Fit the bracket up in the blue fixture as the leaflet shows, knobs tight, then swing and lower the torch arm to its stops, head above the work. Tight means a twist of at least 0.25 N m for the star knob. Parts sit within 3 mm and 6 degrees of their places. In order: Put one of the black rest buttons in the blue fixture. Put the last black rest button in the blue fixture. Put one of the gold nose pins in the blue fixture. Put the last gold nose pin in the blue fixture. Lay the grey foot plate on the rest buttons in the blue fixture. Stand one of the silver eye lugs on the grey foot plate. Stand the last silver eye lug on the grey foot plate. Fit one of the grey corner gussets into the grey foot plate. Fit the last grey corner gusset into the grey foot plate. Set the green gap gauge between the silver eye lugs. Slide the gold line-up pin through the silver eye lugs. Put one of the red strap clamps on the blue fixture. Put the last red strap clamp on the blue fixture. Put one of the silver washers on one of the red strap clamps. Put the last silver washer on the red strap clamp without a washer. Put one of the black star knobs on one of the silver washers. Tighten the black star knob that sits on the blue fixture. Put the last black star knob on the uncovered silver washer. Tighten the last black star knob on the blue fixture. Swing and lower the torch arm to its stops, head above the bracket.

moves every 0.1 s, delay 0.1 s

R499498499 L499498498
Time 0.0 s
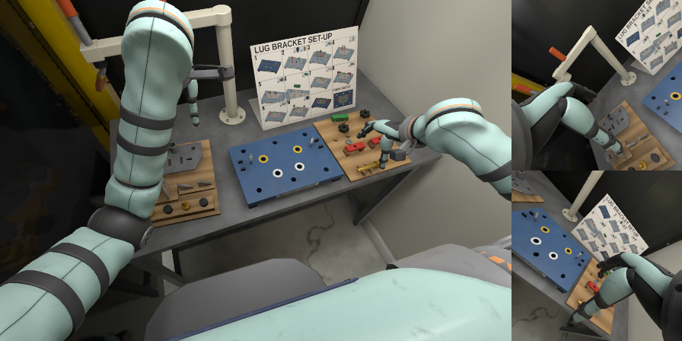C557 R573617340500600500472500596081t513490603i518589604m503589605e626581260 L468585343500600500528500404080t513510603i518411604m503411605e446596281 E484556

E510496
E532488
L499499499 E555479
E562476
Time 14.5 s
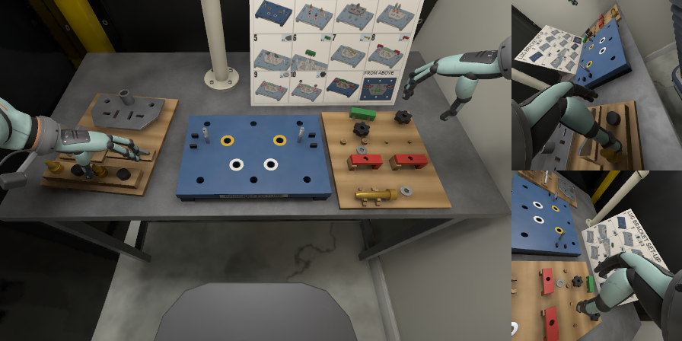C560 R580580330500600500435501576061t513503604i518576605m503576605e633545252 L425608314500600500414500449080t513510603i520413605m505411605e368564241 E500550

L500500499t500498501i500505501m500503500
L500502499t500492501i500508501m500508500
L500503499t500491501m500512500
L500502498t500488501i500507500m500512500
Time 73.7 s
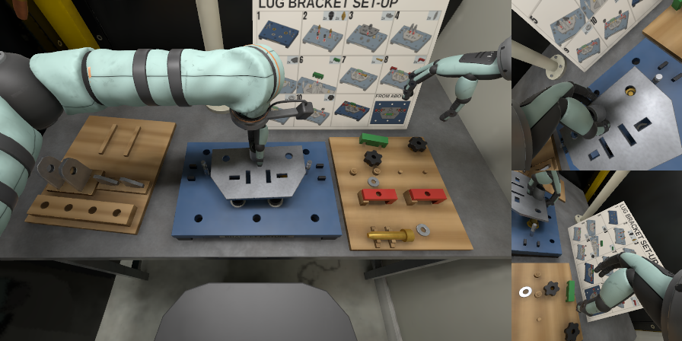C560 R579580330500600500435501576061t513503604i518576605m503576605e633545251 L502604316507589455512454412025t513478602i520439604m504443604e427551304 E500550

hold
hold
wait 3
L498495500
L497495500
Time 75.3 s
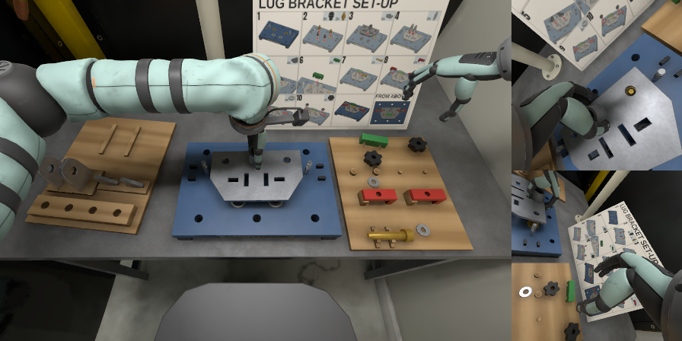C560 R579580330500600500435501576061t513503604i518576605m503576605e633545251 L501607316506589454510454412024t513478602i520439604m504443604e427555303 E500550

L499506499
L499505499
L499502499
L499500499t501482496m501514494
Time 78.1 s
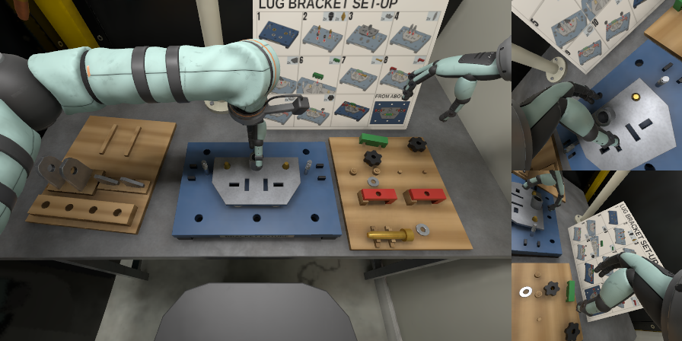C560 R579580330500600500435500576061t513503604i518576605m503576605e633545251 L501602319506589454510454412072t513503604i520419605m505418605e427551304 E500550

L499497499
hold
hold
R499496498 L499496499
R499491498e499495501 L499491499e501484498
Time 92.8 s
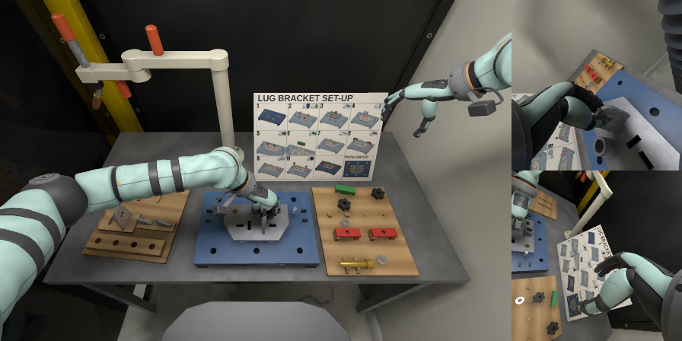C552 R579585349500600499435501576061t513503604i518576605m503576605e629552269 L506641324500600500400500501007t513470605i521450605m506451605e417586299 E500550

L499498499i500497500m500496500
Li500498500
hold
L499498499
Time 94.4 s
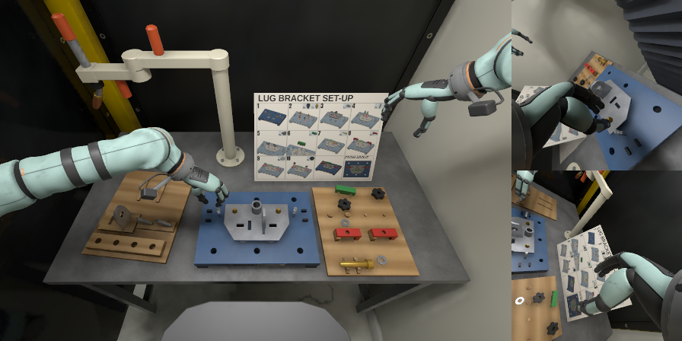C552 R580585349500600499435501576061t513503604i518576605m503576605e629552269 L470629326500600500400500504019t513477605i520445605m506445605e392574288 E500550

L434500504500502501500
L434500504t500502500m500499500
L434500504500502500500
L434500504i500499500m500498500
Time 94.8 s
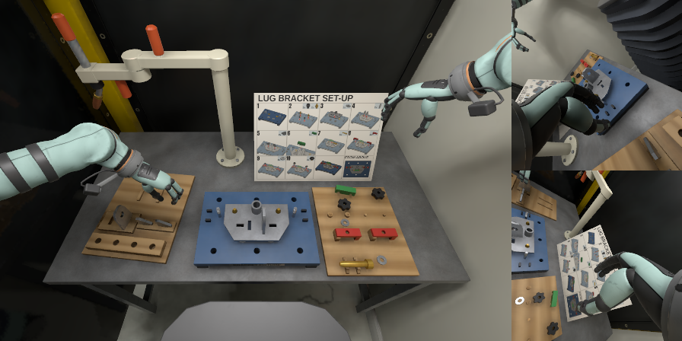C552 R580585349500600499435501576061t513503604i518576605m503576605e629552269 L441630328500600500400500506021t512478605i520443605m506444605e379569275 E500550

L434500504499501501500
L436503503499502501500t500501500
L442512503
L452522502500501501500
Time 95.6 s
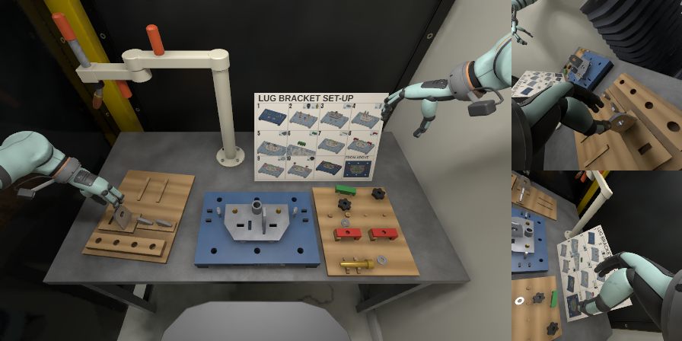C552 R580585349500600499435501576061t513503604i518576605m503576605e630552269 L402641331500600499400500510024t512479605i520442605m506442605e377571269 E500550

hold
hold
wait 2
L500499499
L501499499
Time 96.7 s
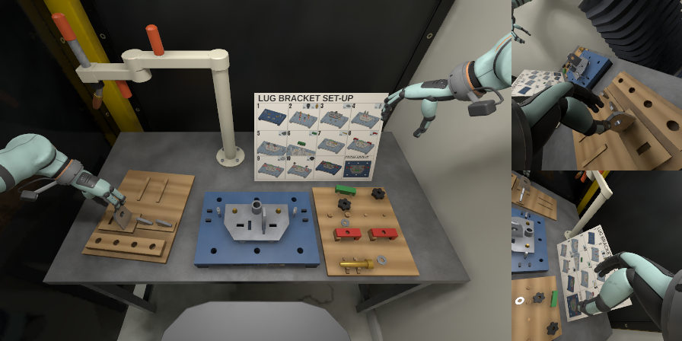C552 R580585349500600499435501576061t513503604i518576605m503576605e629552269 L402642331500600499400500509024t512479605i520442605m506442605e377572269 E500550

L501520499
L501515499
L500508499
hold
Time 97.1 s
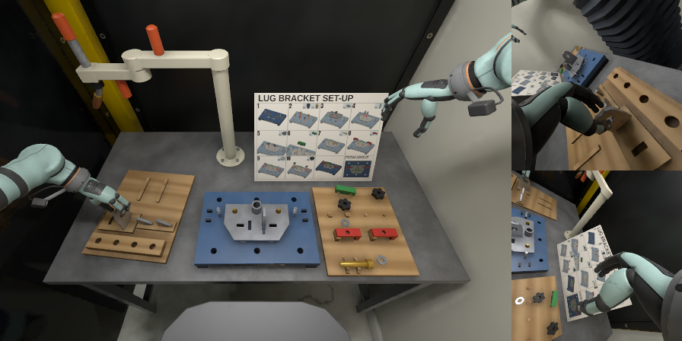C552 R580585349500600499435501576061t513503604i518576605m503576605e629552269 L402650331501600500401501511024t512479605i520442605m506442605e380578270 E500550

hold
Lt500496500i500503500m500503500
Lt500493500i500505500m500505500
hold
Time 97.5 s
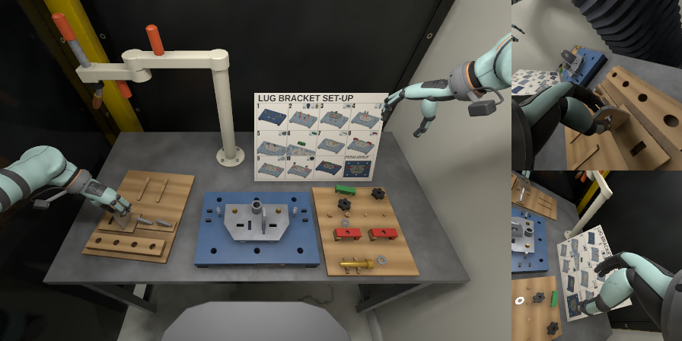C552 R580585349500600499435501576061t513503604i518576605m503576605e629552269 L402651331500600500401500511022t512478605i520444605m506443605e380578270 E500550

Lt500494500i500505500m500505500
Lt500494500i500505500m500505500
Lt500494500i500505500m500505500
Lt500494500i499505500m500506500
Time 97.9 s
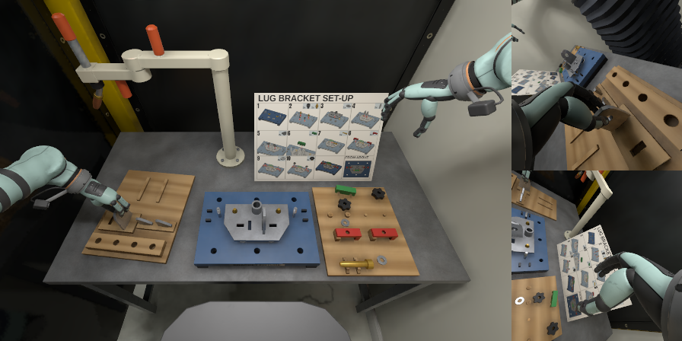C552 R580585349500600499435501576061t513503604i518576605m503576605e629552269 L402651331500600500401500511008t512471605i521450605m506449605e380578270 E500550

Lt500497500i499506500m500506500
Lt501495498i499502499m499502499
Lt501488495i499504498m499503497
Lt502481493i499506497m499505496
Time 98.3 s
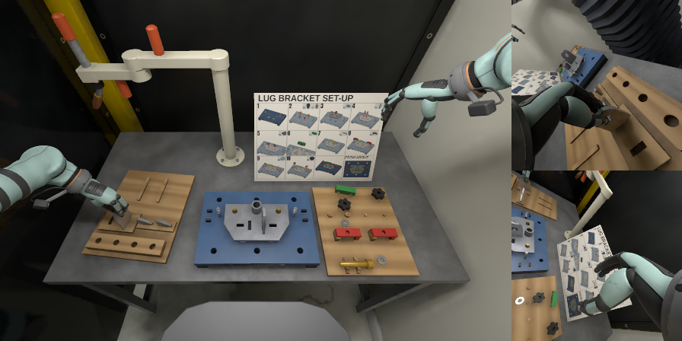C552 R580585349500600499435501576061t513503604i518576605m503576605e629552269 L402651331500600500401500511005t512470605i520452606m506452606e380578270 E500550

Lt502481493i499507497m499507496
Lt502483494i498508497
L501496499e499495502
L501493499m500508496
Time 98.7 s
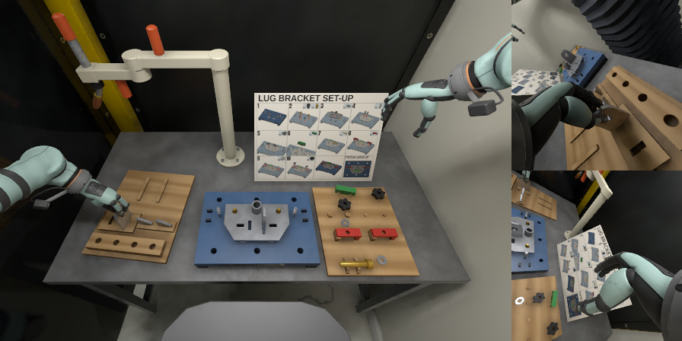C552 R580585349500600499435501576061t513503604i518576605m503576605e629552269 L402651331500600500401500511003t512467605i520452605m505452605e380578270 E500550

L500488499
L500486499
L500488499
L501492499
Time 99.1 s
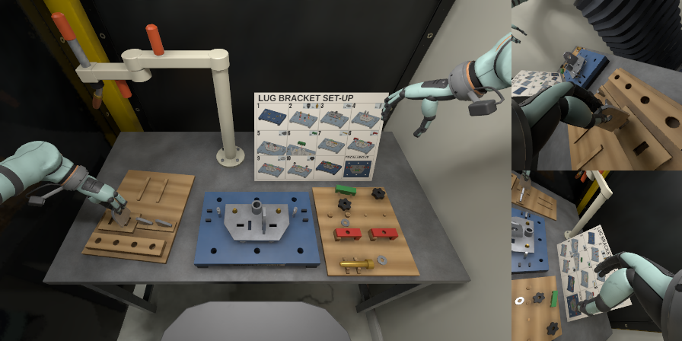C552 R580585349500600499435501576061t513503604i518576605m503576605e629552269 L402647331500600500401500511003t512467605i519451605m506452605e378575270 E500550

hold
L500497499
hold
hold
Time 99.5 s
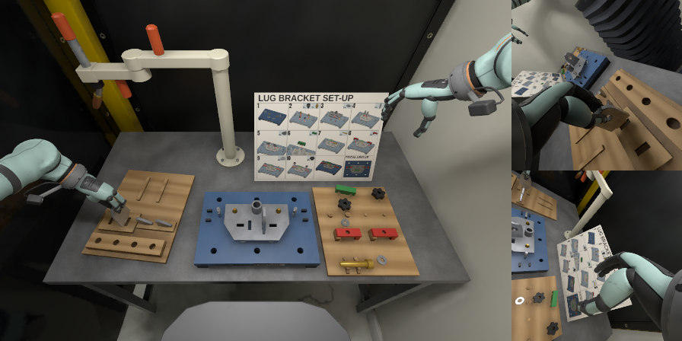C552 R580585349500600499435501576061t513503604i518576605m503576605e629552269 L402646331500600500401500511003t512467605i519451605m506452605e378574270 E500550

L502486498
L505473498
L516463498
L529459497500499500500
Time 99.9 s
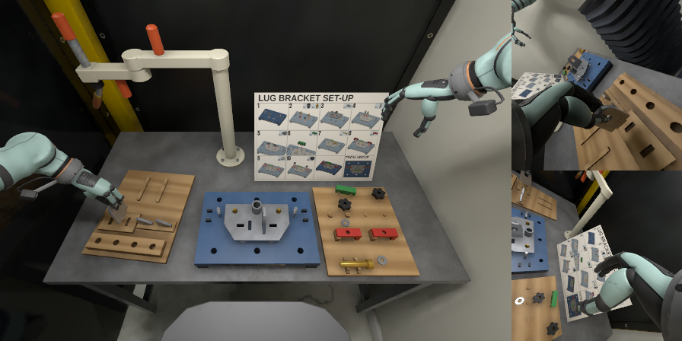C552 R580585349500600499435501576061t513503604i518576605m503576605e630552268 L404639331500600500401500511003t512467605i519451605m506452605e377571268 E500550

L543465496
L553476495500498499500t501484494
L558486494
L559493494499498499500e509503516
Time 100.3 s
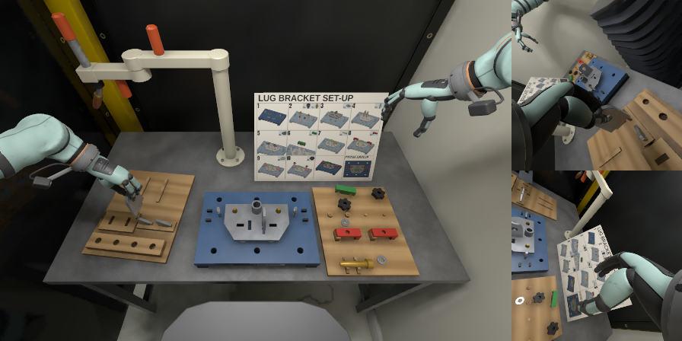C552 R580585349500600499435501576061t513503604i518576605m503576605e629552269 L424626329500600501400500509003t512467605i519452605m506452605e375564268 E500550

L560496494
L560497494500498499500
L560497494
L560497494501498499500
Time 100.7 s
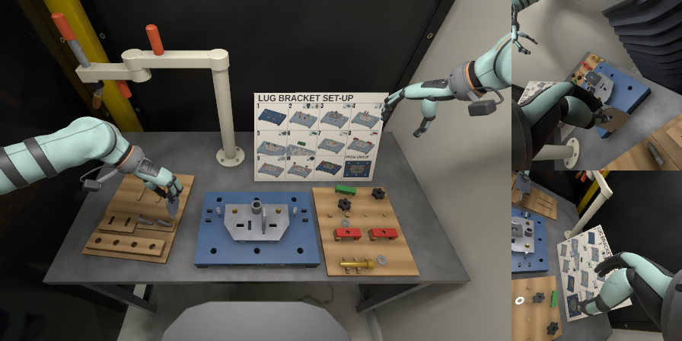C552 R580585349500600499435501576061t513503604i518576605m503576605e629552269 L450626327500600500400500506003t512467605i519452605m506452605e379567276 E500550

L560497493
L560498493500498500500
L559500494
L558503494500498499500
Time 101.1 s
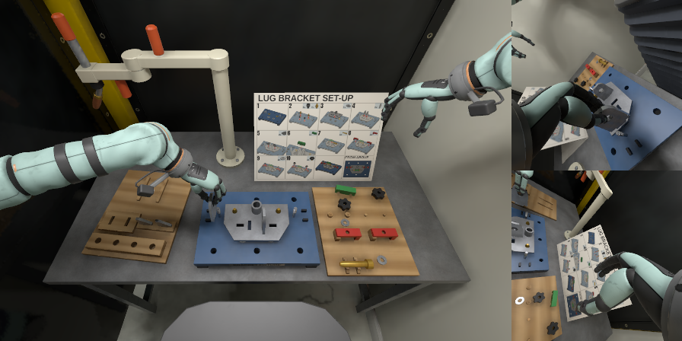C552 R580585349500600499435501576061t513503604i518576605m503576605e629552269 L476626325499600500400499503003t512467605i519452605m506452605e391572288 E500550

L549512495
L536521495501499499500
L520521496
L507516498
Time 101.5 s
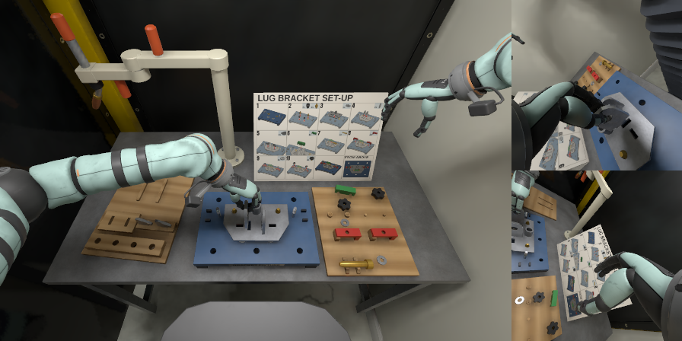C552 R579585349500600499435501576061t513503604i518576605m503576605e629552268 L495633323500600500400500502003t512467605i519452605m506452605e405579296 E500550

L501510499
L499504499
L499501499
hold
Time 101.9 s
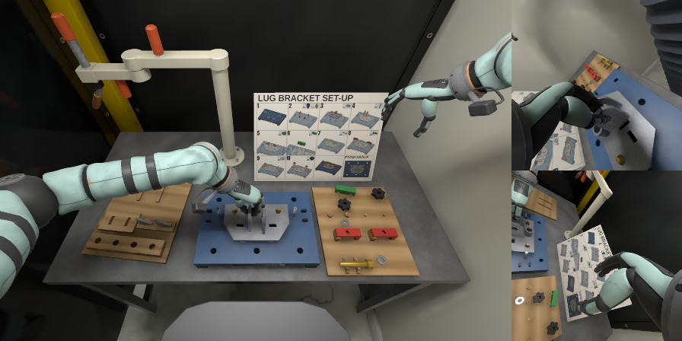C552 R579585349500600499435501576061t513503604i518576605m503576605e629552268 L497637323500600500400500502003t512467605i519452605m506452605e408582296 E500550

hold
hold
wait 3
L498498498
hold
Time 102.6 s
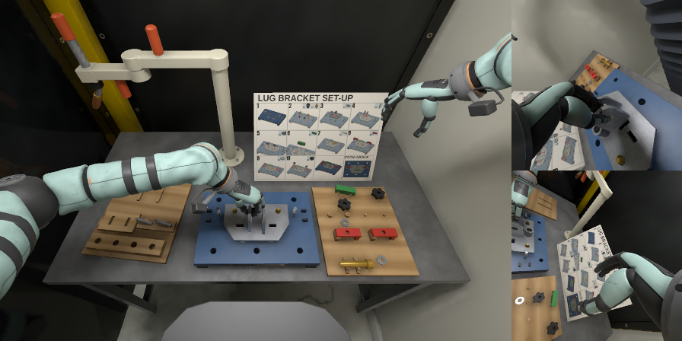C552 R579585349500600499435501576061t513503604i518576605m503576605e629552268 L497637323500600500400500502003t512467605i519452605m506452605e408583296 E500550

hold
hold
L498498499500497500500
L498500499500496500500
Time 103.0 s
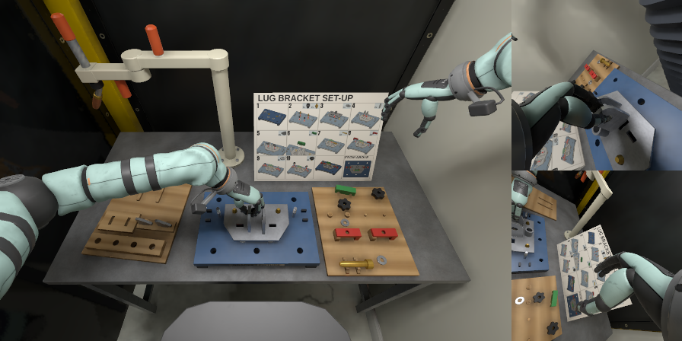C552 R579585349500600499435501576061t513503604i518576605m503576605e629552268 L496637323500600500400500502003t512467605i519452605m506452605e407583296 E500550

L498503498
L499504498500499500500
L499505499
L499504499
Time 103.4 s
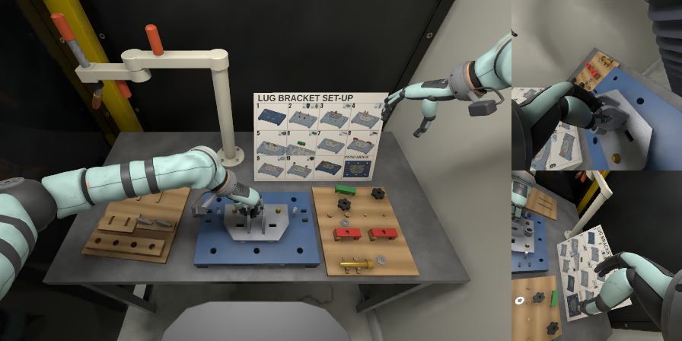C552 R579585349500600499435501576061t513503604i518576605m503576605e629552268 L496639323500600500400500498003t512467605i519452605m506452605e407584295 E500550

L500502499
L500501499
hold
hold
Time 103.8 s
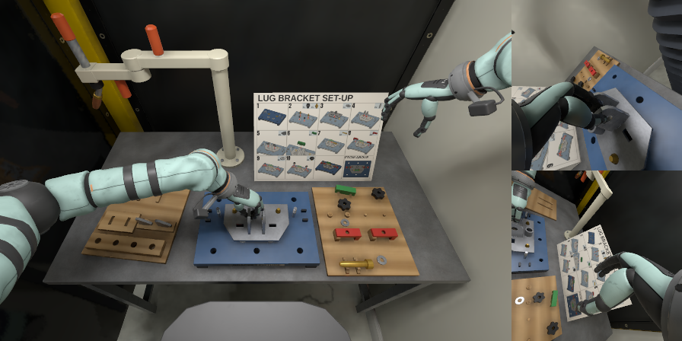C552 R579585349500600499435501576061t513503604i518576605m503576605e629552268 L496641323500600500400500497003t512467605i519452605m506452605e407585295 E500550

L499500498t501488496i500506498m499506498
Lt500496498i500502499m500502499
Lt500501500i500499500m500499500
Lt500501500i499498500m500499500
L499499499t500501500i499498500m500498500
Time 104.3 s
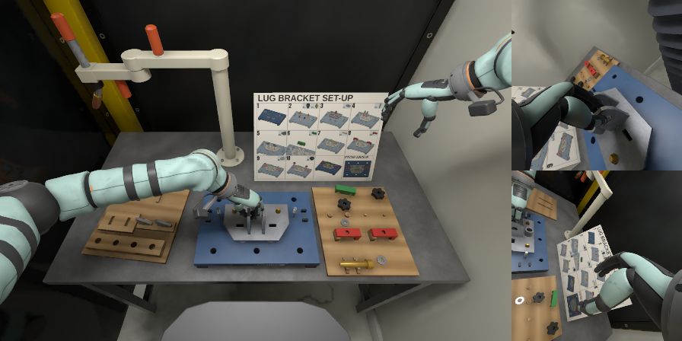C552 R579585349500600499435501576061t513503604i518576605m503576605e629552268 L496641323500600500400500497005t511469605i520451605m506451605e407585295 E500550

Lt501502500i500497500m500497500
Lt501507500i500495500m500494500
Li501496500m500496500
Lt501504500i500498500m500498500
hold
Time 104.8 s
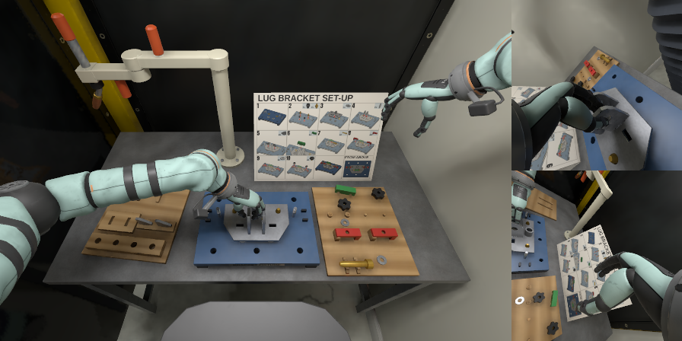C552 R579585349500600499435501576061t513503604i518576605m503576605e629552269 L496641323500600500400500497015t512474605i519447605m505446605e407585295 E500550

Lm500501500
L499496499
L499492499i501500500
L499488499
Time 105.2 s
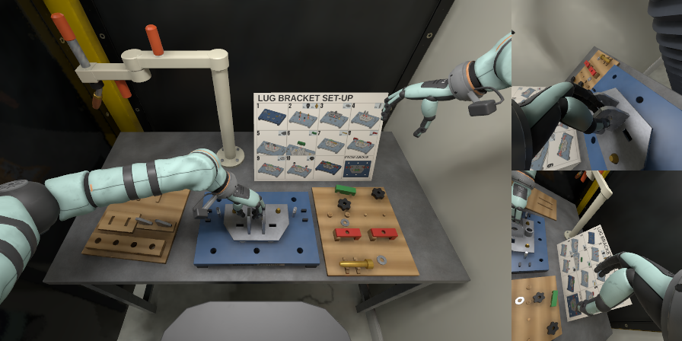C552 R579585349500600499435501576061t513503604i518576605m503576605e629552269 L496640323500600500400500497016t512475605i519446605m505446605e407585295 E500550

L497484499500499500500
L488477500501493500500
L476474500503485500500t500501500i500499500m500499500
L463482501504477501500
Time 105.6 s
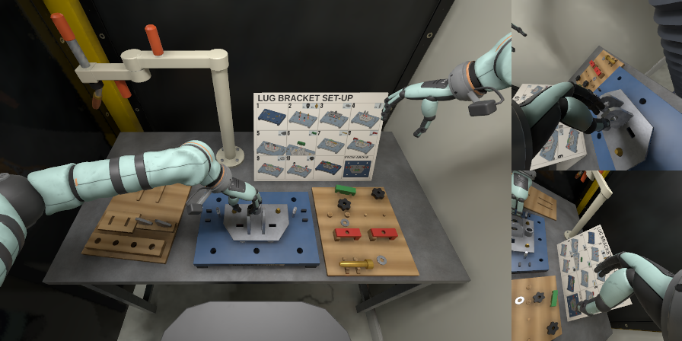C552 R579585349500600499435501576061t513503604i518576605m503576605e629552268 L492632323500600502401500490016t512475605i520446605m505446605e404580295 E500550

L454492501505471501500m500498500
L450498501505469502500i500499500
L450499502505469503500t500501500i500499500
L451500503505468504500m500499500
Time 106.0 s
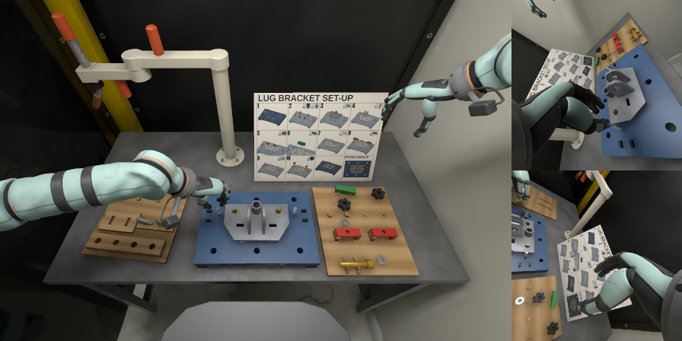C552 R580585349500600499435501576061t513503604i518576605m503576605e629552269 L473629325495600508414500448019t512476605i520445605m505445605e389577284 E500550

L451502504504468505500t500502500i500498500m500499500
L451505503503468505500m500499500
L451510503503468506500m500498500
L452520503503469506500m500499500
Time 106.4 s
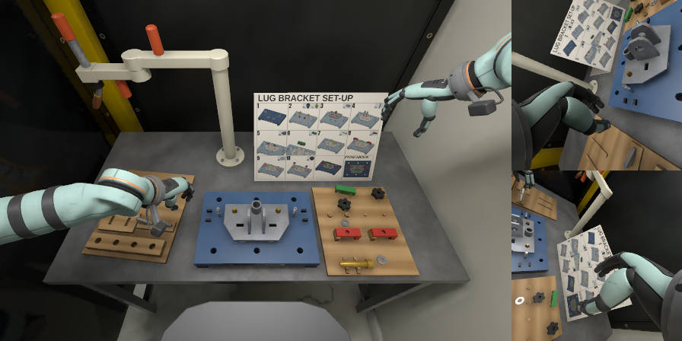C552 R579585349500600499435501576061t513503604i518576605m503576605e629552269 L450631326485598509449500414022t512478605i520443605m505444605e379576271 E500550

L455529503502471506500t500501500m500499500
L465537502501477505500
L478540501500485504500
L489532500500493502500
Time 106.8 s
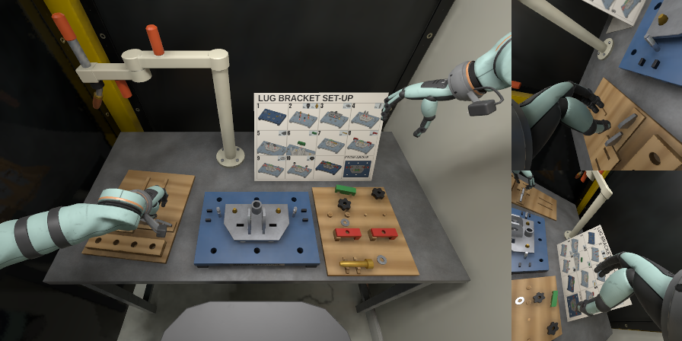C552 R580585349500600499435501576061t513503604i518576605m503576605e629552269 L433645328476597503485500401023t512479605i520443605m505443605e379583264 E500550

L496521499500497501500
L499512498
L500505498
L500501499
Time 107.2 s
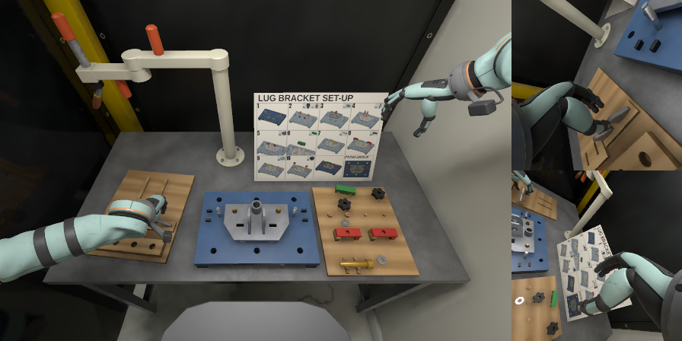C552 R580585349500600499435501576061t513503604i518576605m503576605e629552269 L431653328474597502490499401023t512479605i520443605m505442605e381589262 E500550

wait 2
L500499499
hold
L501499499
hold
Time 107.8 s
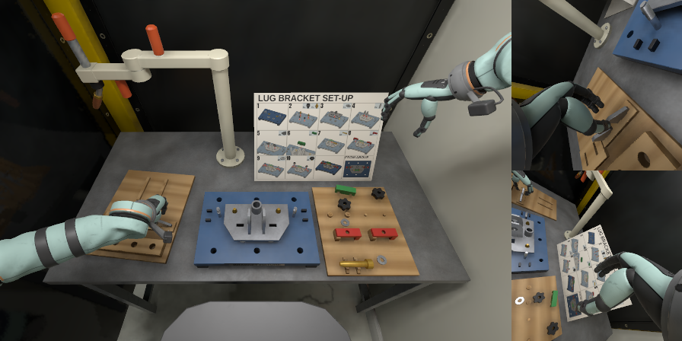C552 R580585349500600499435501576061t513503604i518576605m503576605e629552269 L431654328474597502490499401023t512479605i520443605m505442605e381589262 E500550

hold
L500499499
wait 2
L499506500501500500500
L499514500
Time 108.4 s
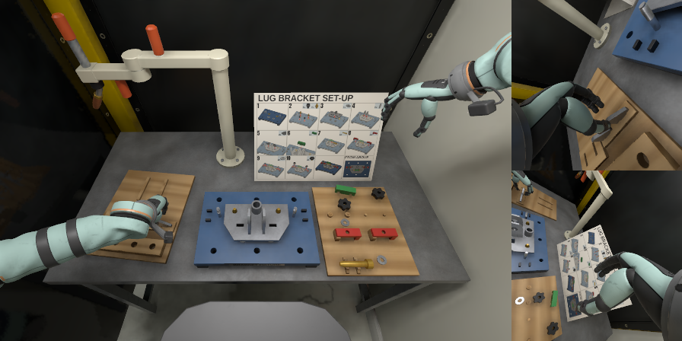C552 R580585349500600499435501576061t513503604i518576605m503576605e629552269 L431654328474597502490499401023t512479605i520443605m505442605e382589262 E500550

L499517500
L499518499
L500515499501501500500
L500510499
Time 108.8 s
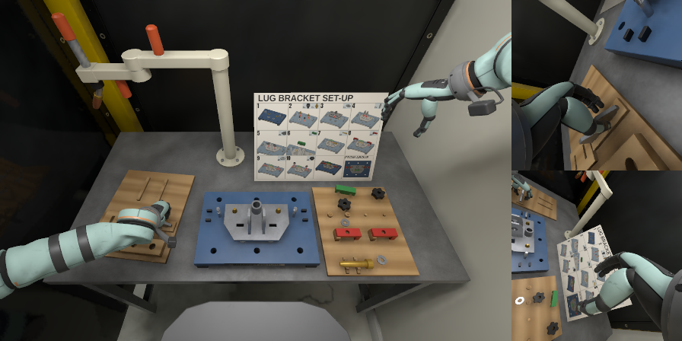C552 R580585349500600499435501576061t513503604i518576605m503576605e629552269 L431662328474597502490500401023t512479605i520443605m505442605e384593261 E500550

L500504499
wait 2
Lt501496500i500503500m500503500
Lt501493500i500505500m500505500
Lm500505500
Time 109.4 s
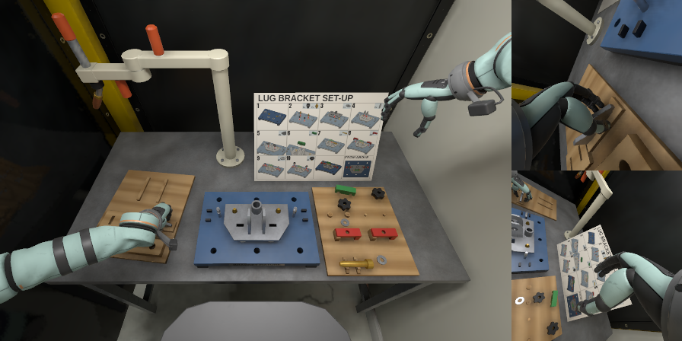C552 R580585349500600499435501576061t513503604i518576605m503576605e629552269 L431664328474597503489500401023t512478605i520443605m505443605e384595261 E500550

Lt500494500i500505500m500505500
Lt500494500i500505500m500505500
Lt500494500i500505500m500505500
Lt500494500i500506500m500505500
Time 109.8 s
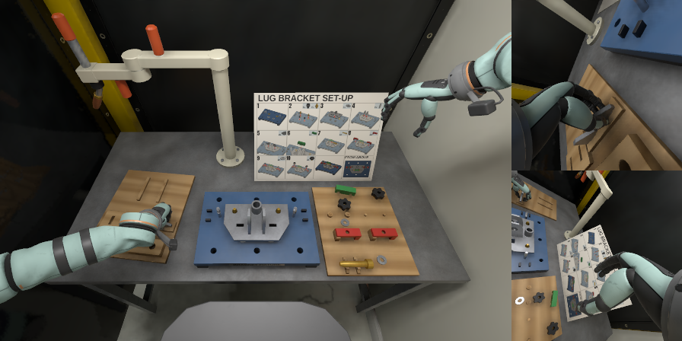C552 R580585349500600499435501576061t513503604i518576605m503576605e629552269 L431664328474597503489500401009t513471605i520449605m505449605e384594261 E500550

Lt500499499i500506500m500505500
Lt500494498i499502499m500502499
Lt501487495i498504497m499504497
Lt502480492i498506497m499506496
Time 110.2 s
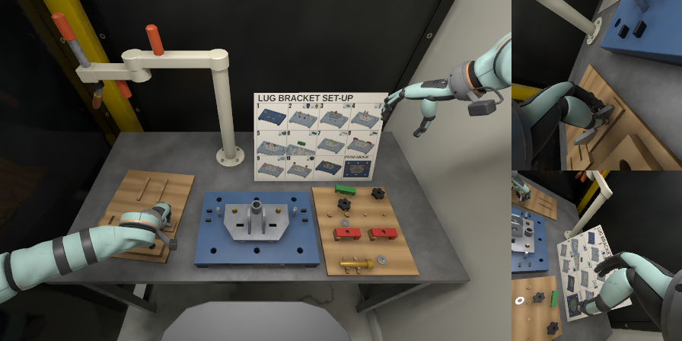C552 R580585349500600499435501576061t513503604i518576605m503576605e629552269 L431664328474597503489500401005t513471605i521453606m506453606e384594261 E500550

Li498507497
hold
Li498508497
Lt502484494m500508496
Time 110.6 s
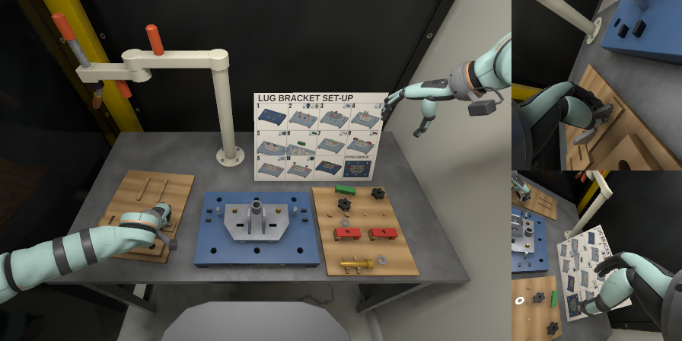C552 R580585349500600499435501576061t513503604i518576605m503576605e629552269 L431664328474597503489500401003t513467604i520452605m505452605e384594261 E500550

hold
hold
L500496499
L500493499e498496503
L499490499e497494504
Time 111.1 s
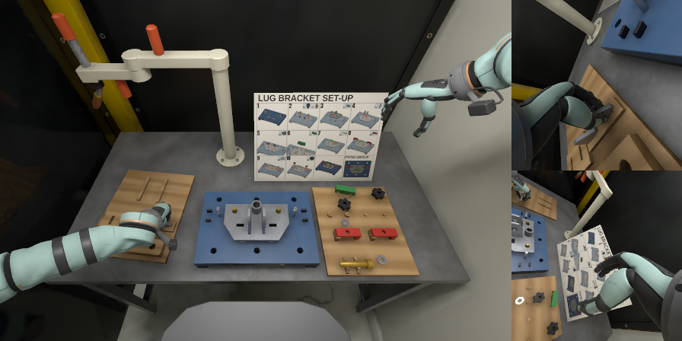C552 R580585349500600499435501576061t513503604i518576605m503576605e629552269 L431664328474597503489500401003t513468604i520452605m506452605e384594261 E500550

L500488499
L500489499
L500493499
hold
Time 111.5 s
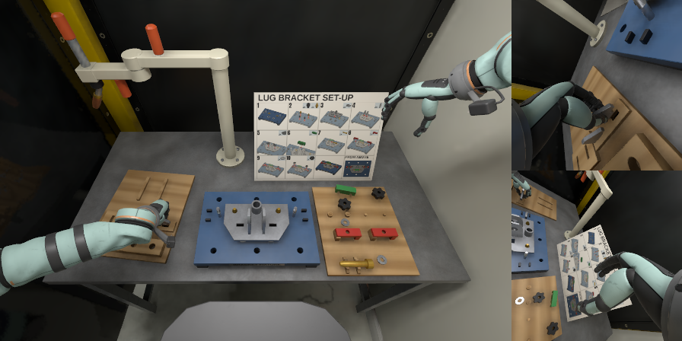C552 R580585349500600499435501576061t513503604i518576605m503576605e629552269 L431659328474597503489500401003t513468604i520452605m506452605e383592262 E500550

hold
hold
L500485499
L500470499
L501454500500499500500
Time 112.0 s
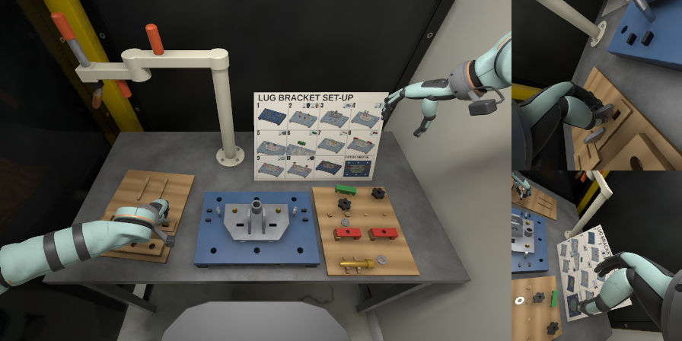C552 R580585349500600499435501576061t513503604i518576605m503576605e629552269 L431657328474597503489500401003t513468604i520452605m506452605e382591262 E500550

L503443500e490474509
L506437499e492471513
L509435499e495473515
L513436498e500475520
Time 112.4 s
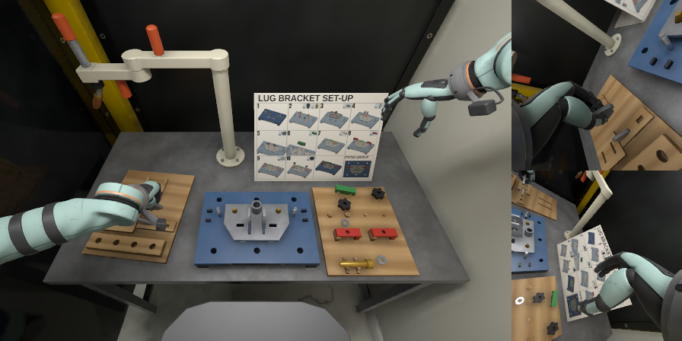C552 R580585349500600499435501576061t513503604i518576605m503576605e629552269 L433634328474597503490501401003t513468604i520452605m506452605e378581265 E500550

L518437498500499500500e505476526
L524440498e512477533
L530443498500498500500e518476540
L539449497501498499500e529472547
